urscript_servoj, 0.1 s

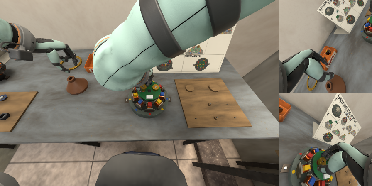R joints 159 28 -114 115 130 -84 160, 426 10 949, -1 0 -100, 84 -54 0, 24, tips 13 20 104, 20 57 105, 5 57 105. L joints 122 106 -87 132 112 -74 61, 465 274 1001, 0 0 -100, -96 26 0, 16, tips 13 -19 104, 13 -59 105, 6 -36 62. Torso joints 138. Base. Head 3 41. Camera 214 8 1231, 54 4 -84, 6 -100 -1
servoj([2.7710, 0.4854, -1.9887, 2.0059, 2.2701, -1.4660, 2.7890]) # right
rq_move(178) # right
set_thumb([0.013, 0.020, 0.104]) # right
set_index([0.020, 0.057, 0.105]) # right
set_middle([0.005, 0.057, 0.105]) # right
servoj([2.1268, 1.8511, -1.5123, 2.2953, 1.9560, -1.2851, 1.0693]) # left
rq_move(204) # left
set_thumb([0.013, -0.019, 0.104]) # left
set_index([0.013, -0.059, 0.105]) # left
set_middle([0.006, -0.036, 0.062]) # left
set_torso([0.138])
set_base([0.000, 0.000, 0.0000])
set_head([0.0587, 0.7213])

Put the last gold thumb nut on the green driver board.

servoj([2.6569, 0.6655, -1.8939, 2.1708, 1.9104, -1.3594, 2.5037]) # right
rq_move(161) # right
set_thumb([0.013, 0.017, 0.104]) # right
set_index([0.020, 0.060, 0.105]) # right
set_middle([0.005, 0.060, 0.105]) # right
servoj([2.1264, 1.8508, -1.5126, 2.2941, 1.9559, -1.2853, 1.0685]) # left
set_thumb([0.014, -0.019, 0.104]) # left
set_middle([0.005, -0.037, 0.062]) # left
set_base([0.000, 0.000, 0.0003])
set_head([0.0589, 0.7225])
